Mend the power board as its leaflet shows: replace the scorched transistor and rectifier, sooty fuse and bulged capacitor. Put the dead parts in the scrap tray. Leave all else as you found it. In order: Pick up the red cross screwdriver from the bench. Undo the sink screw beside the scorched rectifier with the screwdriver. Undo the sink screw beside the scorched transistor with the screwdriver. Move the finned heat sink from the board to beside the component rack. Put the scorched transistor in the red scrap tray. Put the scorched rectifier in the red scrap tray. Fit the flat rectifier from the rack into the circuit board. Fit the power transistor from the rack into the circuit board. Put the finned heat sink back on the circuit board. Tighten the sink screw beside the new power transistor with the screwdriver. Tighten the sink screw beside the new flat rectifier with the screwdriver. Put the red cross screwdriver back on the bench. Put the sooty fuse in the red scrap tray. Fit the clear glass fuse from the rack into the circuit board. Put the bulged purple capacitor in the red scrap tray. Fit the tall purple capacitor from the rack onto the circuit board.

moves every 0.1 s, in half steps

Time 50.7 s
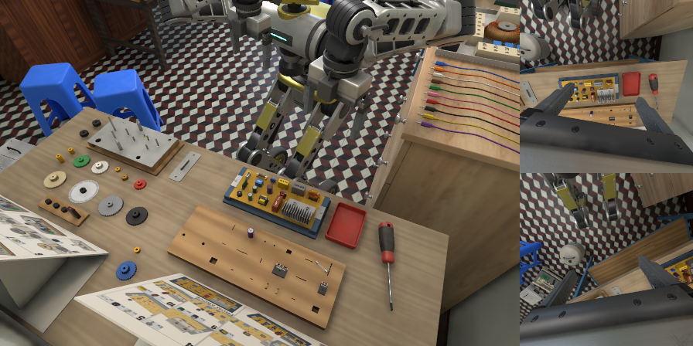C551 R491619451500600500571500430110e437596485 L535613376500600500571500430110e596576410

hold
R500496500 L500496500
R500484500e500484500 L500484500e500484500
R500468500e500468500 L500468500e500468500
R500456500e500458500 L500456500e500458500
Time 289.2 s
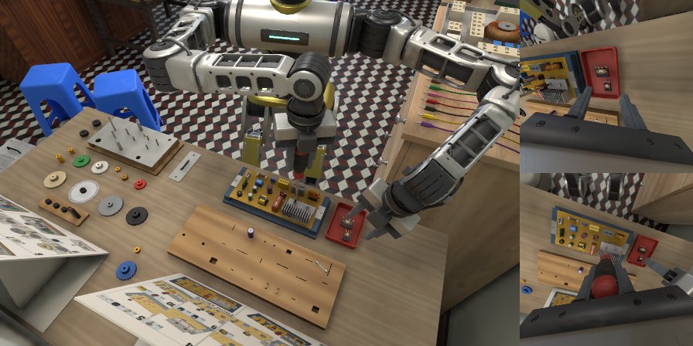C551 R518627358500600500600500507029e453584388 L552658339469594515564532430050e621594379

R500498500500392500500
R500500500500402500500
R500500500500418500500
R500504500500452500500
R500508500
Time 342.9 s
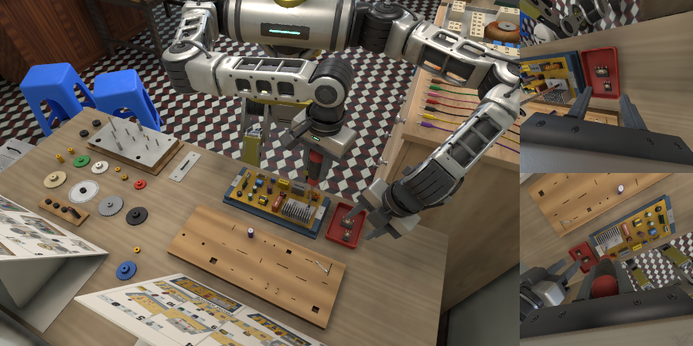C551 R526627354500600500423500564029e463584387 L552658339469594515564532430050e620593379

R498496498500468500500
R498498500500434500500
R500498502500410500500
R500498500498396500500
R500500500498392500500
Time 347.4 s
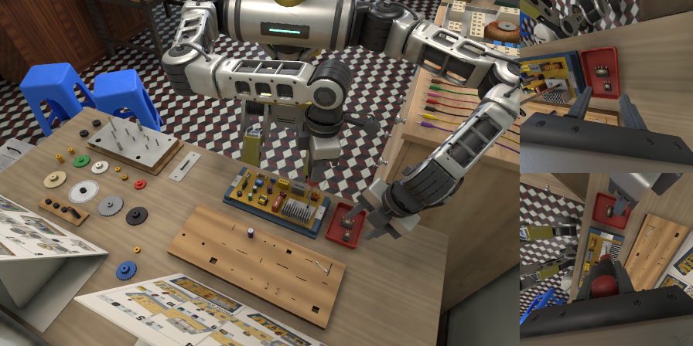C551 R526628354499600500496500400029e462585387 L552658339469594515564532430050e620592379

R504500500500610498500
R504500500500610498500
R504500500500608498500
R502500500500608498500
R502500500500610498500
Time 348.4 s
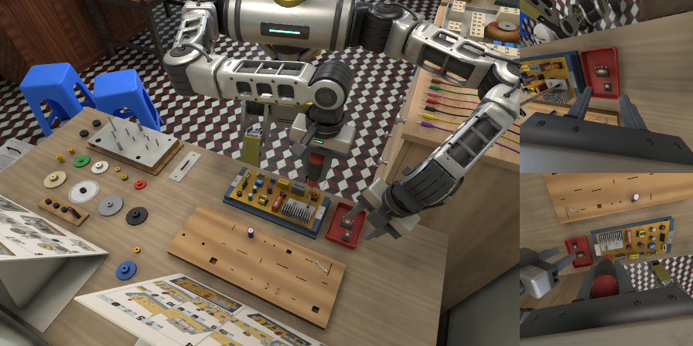C551 R526628354499600500412499547029e463585387 L552658339469594515564532430050e620593379

R502500500498548498500
R502500500498516498500
hold
hold
R502494500500500498500
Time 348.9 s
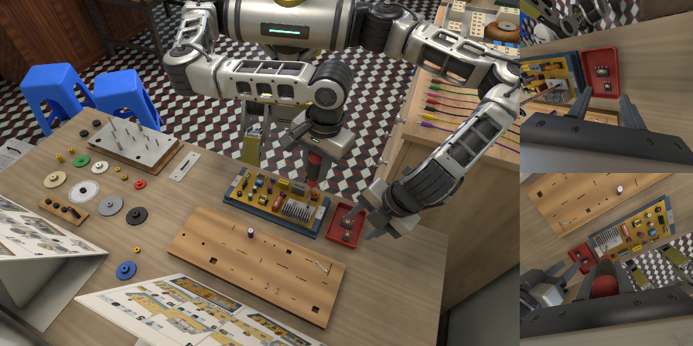C551 R526628354499600500424499564029e463585387 L552658339469594515564532430050e620593379

R500490500
R500488500
R498492498500494500500e498484502
R500496498500466500500
R500498500500434500500
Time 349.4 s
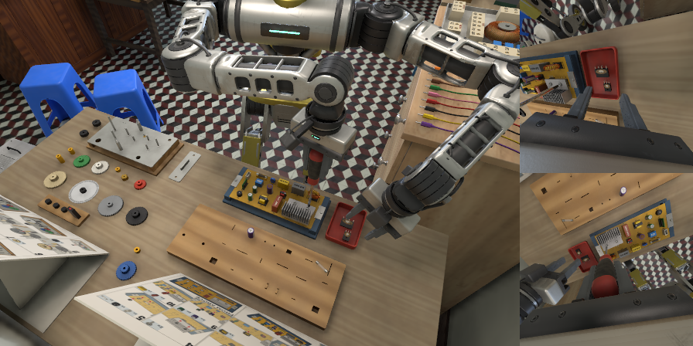C551 R526626354500600500417500556029e463583387 L552658339469594515564532430050e620593379

R500500500500410500500
R500500500500398500500
R500500500500392500500
R500500502500390500500
R500500502500392500500
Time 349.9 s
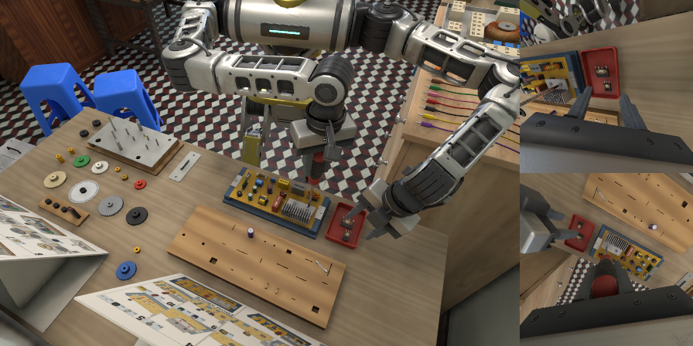C551 R526626354500600500406500466029e463583387 L552658339469594515564532430050e620593379

R500500500500392500500
R500500500500390500500
R498500500500390500500
R498500500500390500500
R498500500500390498500
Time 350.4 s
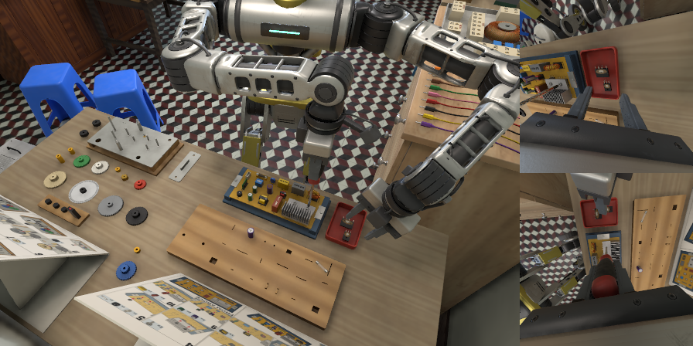C551 R526626354500600500480500402029e463583387 L552658339469594515564532430050e620593379

R500500500500392498500
R500500500500392500500
R500500500500390500500
R498500500500390500500
R498500500500390500500
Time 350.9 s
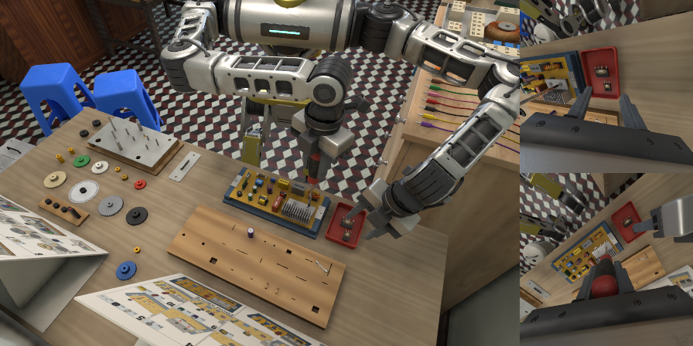C551 R526627354500600500573500432029e462583387 L552658339469594515564532430050e620593379

R500500500500390500500
R500500500500390500500
R500498500500392500500
R500498500500392500500
R502498500500392500500
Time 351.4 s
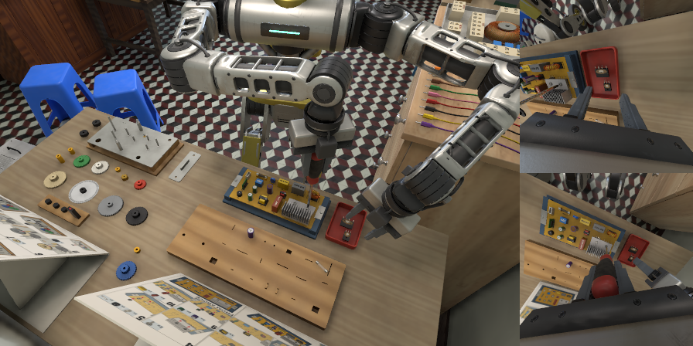C551 R525627354500600500599500516029e462583387 L552658339469594515564532430050e620593379

R502500500500402500500
R500500500500418500500
R498504500498450500500
R498508500
R500508500
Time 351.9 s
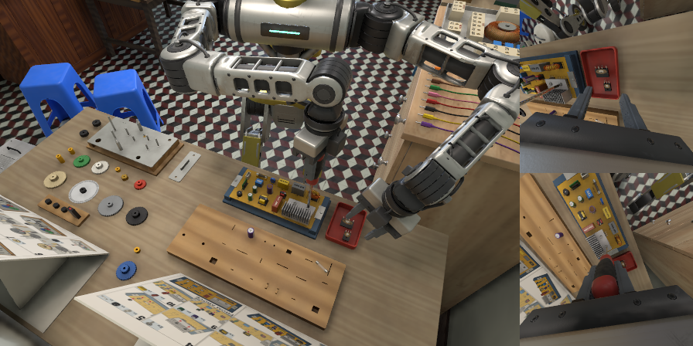C551 R526627354500600500565500576029e462584387 L552658339469594515564532430050e620593379

R500508500
hold
R500502498500500500500
hold
hold
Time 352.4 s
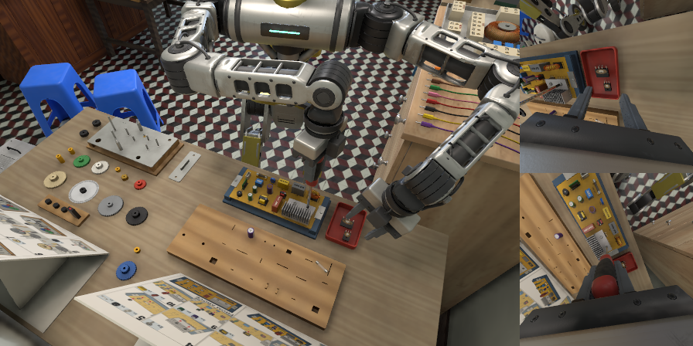C551 R525628354500600500565500576029e462584387 L552658339469594515564532430050e620593379

R500500500500532500500
R500500500500568500500
R500500502500590500500
R500500502500600500500
R502500502500606500500e500506500
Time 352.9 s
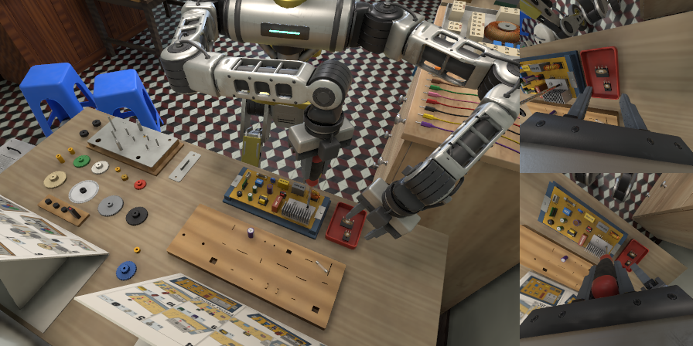C551 R525628354500600500594500534029e462584387 L552658339469594515564532430050e620593379

R502500500500608500500
R502500500500606500500
R500500500500606498500
R500500502500608498500
R500500502500608498500
